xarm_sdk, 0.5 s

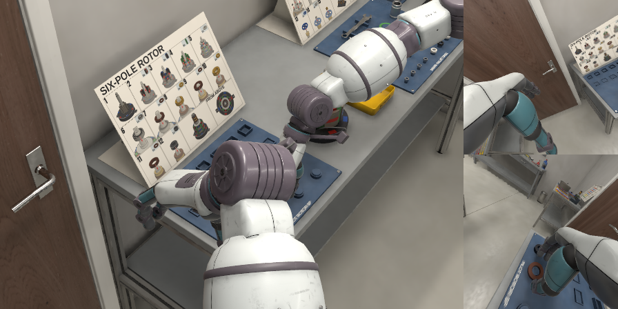R 628 -72 49, 0 0 -100, 18 98 0, 59, tips 21 19 153, 33 98 155, 9 98 155. L 585 357 437, 0 0 -100, -100 0 0, 119, tips 21 14 152, 30 -130 154, 6 -130 154. Camera 219 851 1242, 36 -60 -72, -86 -51 0
right.set_servo_cartesian([627.8, -72.4, 48.8, -179.9, 0.0, 169.7])
right.set_gripper_position(419)
right.move_thumb(21.0, 18.6, 153.3)
right.move_index(33.4, 97.6, 154.9)
right.move_middle(9.5, 97.8, 154.9)
left.set_servo_cartesian([584.7, 357.0, 437.3, -180.0, 0.0, -90.0])
left.set_gripper_position(850)
left.move_thumb(21.4, 13.5, 151.9)
left.move_index(29.9, -129.6, 153.6)
left.move_middle(5.8, -130.2, 154.5)

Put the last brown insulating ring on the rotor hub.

right.set_servo_cartesian([629.2, -72.7, 20.9, -179.9, 0.1, 169.7])
right.set_gripper_position(197)
right.move_thumb(21.0, 27.5, 152.9)
right.move_index(33.4, 87.6, 154.9)
right.move_middle(9.5, 87.4, 154.9)
left.set_servo_cartesian([585.2, 356.8, 436.9, -180.0, 0.0, -90.0])
left.move_middle(5.8, -130.1, 154.5)
